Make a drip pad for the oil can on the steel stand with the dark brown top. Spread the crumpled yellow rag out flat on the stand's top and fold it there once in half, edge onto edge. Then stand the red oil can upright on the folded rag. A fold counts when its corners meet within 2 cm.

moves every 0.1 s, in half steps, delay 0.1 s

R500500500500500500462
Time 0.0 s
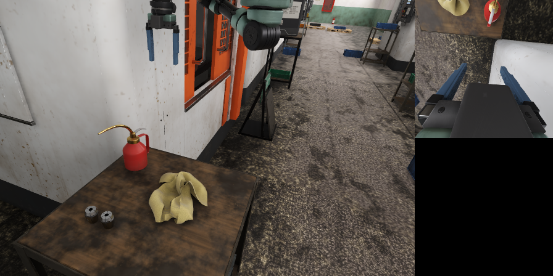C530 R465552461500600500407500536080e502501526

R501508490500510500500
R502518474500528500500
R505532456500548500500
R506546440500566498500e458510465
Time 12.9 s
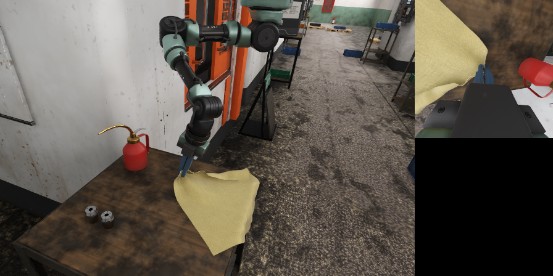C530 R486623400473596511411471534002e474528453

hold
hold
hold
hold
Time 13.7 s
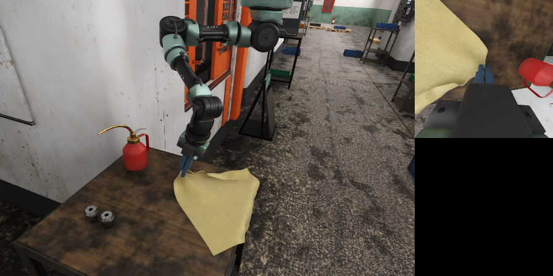C530 R486623400473596511411471534002e474528453

hold
hold
R478502499502486502500
R454504497506470502500
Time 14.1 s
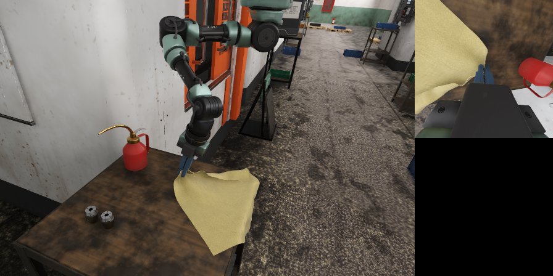C530 R485624400472596510410470533002e474528453

R434506496510458505500
R422508493512450507500
R416508491512448507500e500482502
R417506485514446507500e502486494
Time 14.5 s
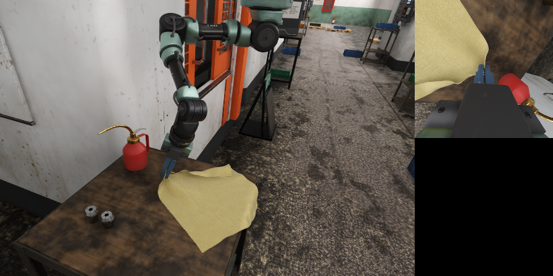C530 R470625398466594507406466499002e474526455

R421508477513448509500e503494490
R424508469511452509500
R426510459507456508500
R433512452505460510500
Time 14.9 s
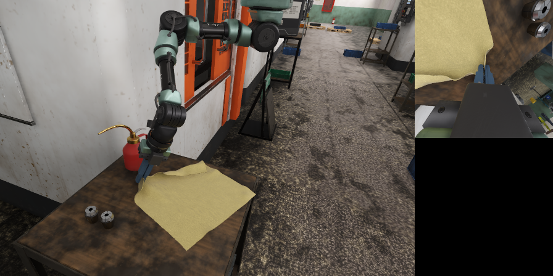C530 R452627392458591501416462461002e474525453

R437510448507462510500
R441510446507464510500
R451510457505470510500e507532484
R464506470503478508500
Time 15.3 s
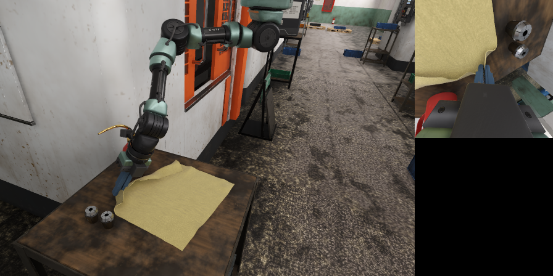C530 R438629381452588493433459438002e476530447

R483502485
R496500494
hold
R500500500500498500500
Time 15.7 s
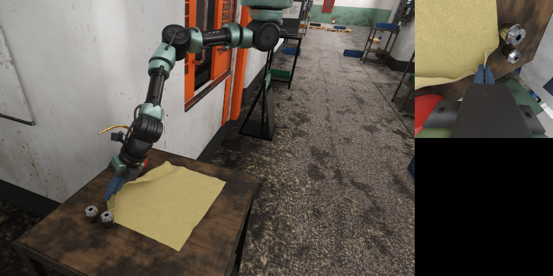C530 R435630378451587491439458433002e477533445

hold
hold
R500500500492514498500
R498500500484528495500
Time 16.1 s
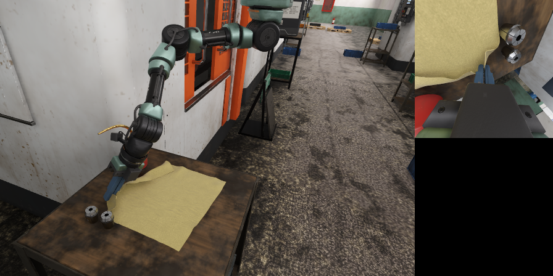C530 R435630378451587491438458434002e477533446

R496500500476544493500
R494500500471556490500
R494500500469560490500
R494502498469562488500e502514506
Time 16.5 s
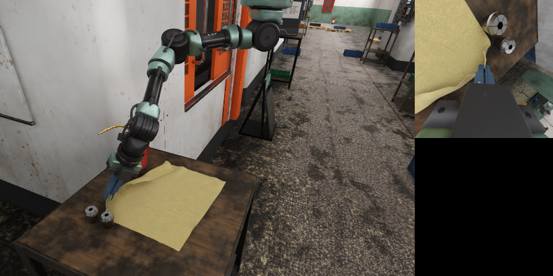C530 R434630377454588491417453469002e477536447

R492502498473560482500
R492504498478558473500
R488504497482554465500
R488504495486550463500
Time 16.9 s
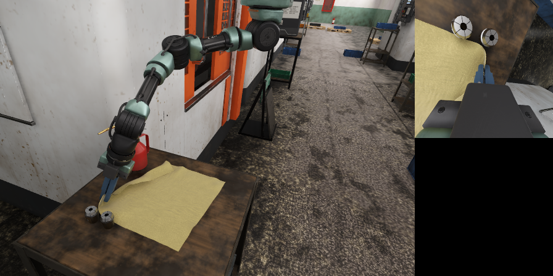C530 R432631377466594493407467519002e477541447

R492504496490538469500
R494504498495526480500
R496500498499514490500
hold
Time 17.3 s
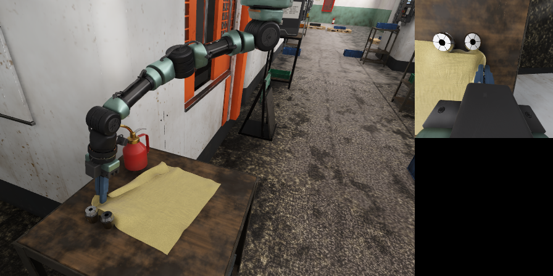C530 R431631376484599494411488544002e482546440

hold
hold
R498498500500500500534
R500492500
R502478500
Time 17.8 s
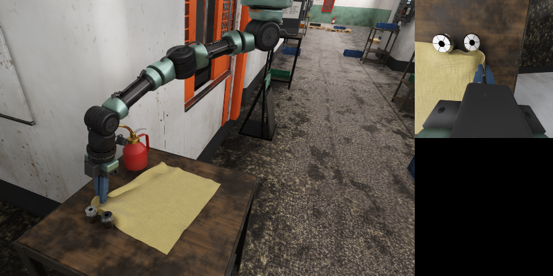C530 R430631376485599494411489545012e482546438

R508462502
R530452508502494498500e475460547
R557450514502490496500e469454552
R587470521504486492500
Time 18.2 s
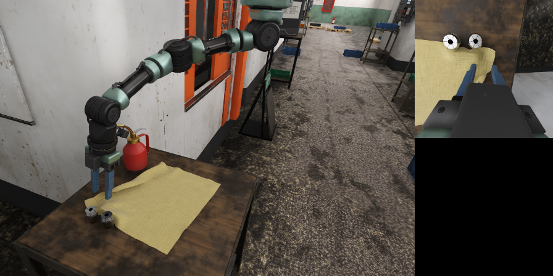C530 R434623377485599494410489543036e478540444

R607490523507482490500
R615500523507478488500
R617500523507478488500e492488528
R615500523507480488500e495486520
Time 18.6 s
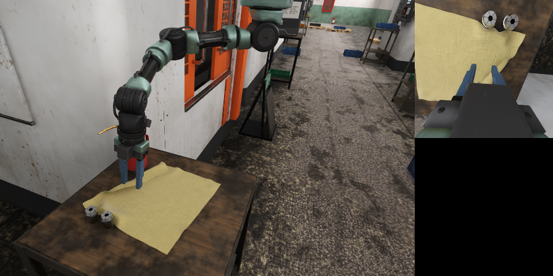C530 R455619382491600496405493530036e474535455

R615502523505480488500
R611510521502482492500
R603520520502486494500
R591530518502488496500e502512494
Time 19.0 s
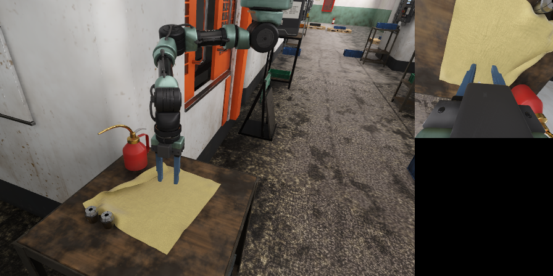C530 R480620387498600499401498515036e473534459

R577536515502492498500
R546540509500496498500
R516540503
R502534500
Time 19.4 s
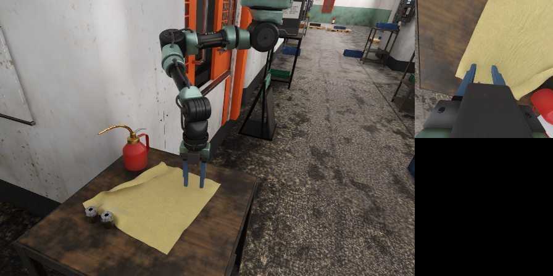C530 R496628391500600500400500509036e474538458

R500524500
R500512500
hold
hold
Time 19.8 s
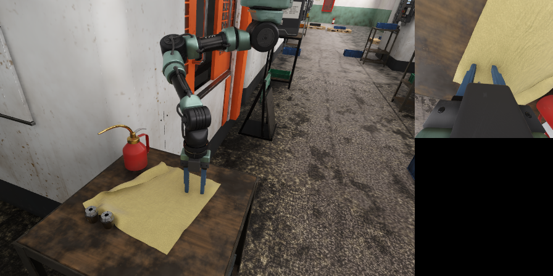C530 R497633391500600500400500509036e475541457

R516502503
R532504506
R540504506
R544504509e503500488
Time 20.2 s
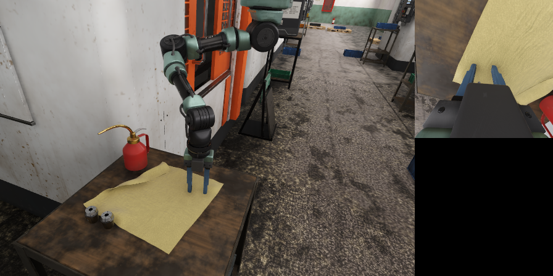C530 R500633391500600500400500509036e475542457

R546504509
R546504507
R542504507
R534500506
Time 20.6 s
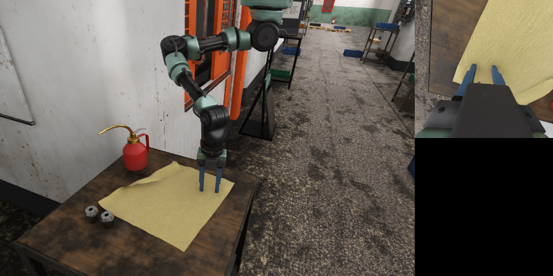C530 R509633393500600500400500509036e475542455

R518482505
R500460508
R476450525
R457452545e484458561
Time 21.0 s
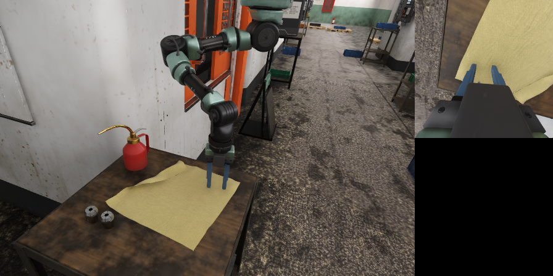C530 R513629394500600500400500509036e475541455

R442466559e487458575
R436480564
R436494566502500502500
R438504564
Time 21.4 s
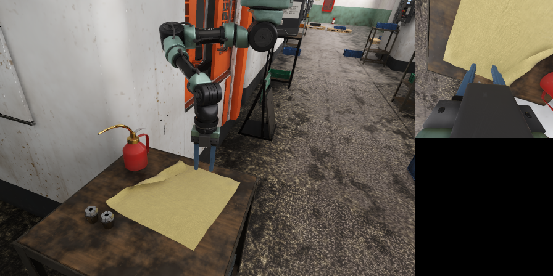C530 R501621406500600500400500509036e472532471

R449506551
R464504536
R481502519
R494502506500500502500
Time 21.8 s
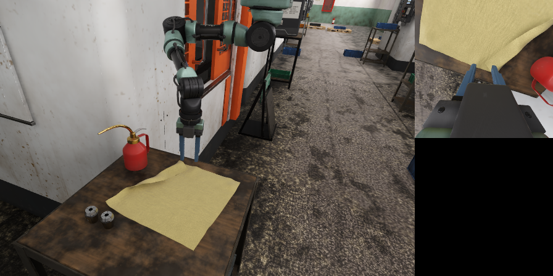C530 R490622417499600500400499509036e473530485

hold
hold
R498518500500494500500e498500494
R494536500500486500500e499512490
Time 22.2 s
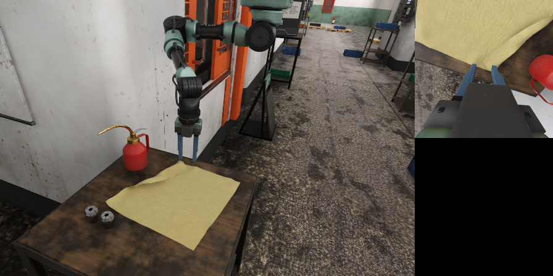C530 R489622418498600500400498509036e473530486

R494540500500486500500
R496536500500490500500
R498530500500494500500
R500522502
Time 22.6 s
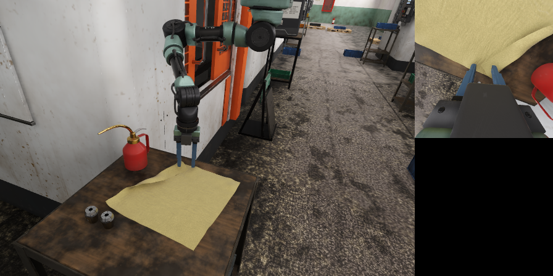C530 R488630418499600500400499500036e473533484

R500512500
hold
hold
R500502500500500500497
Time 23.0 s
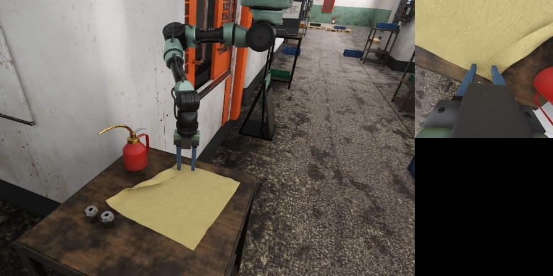C530 R488633418498600500400498499036e473535484

hold
R500502500500500500497
R500502500500500500497
R500502500500500500497
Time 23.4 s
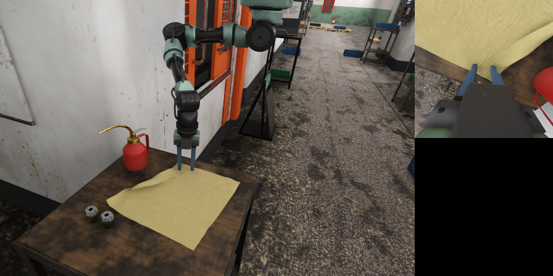C530 R488633418498600500400498498031e473535484

R500502500500500500497
R500502500500500500497
R502502500500500498497
R502502500500500498497
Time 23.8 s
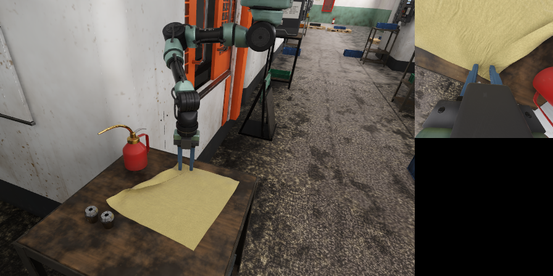C530 R488633418498600500400498498025e473535484

R500502500500500500497
R500502500500500500497
R502502502500500500497
R502502502500500500497
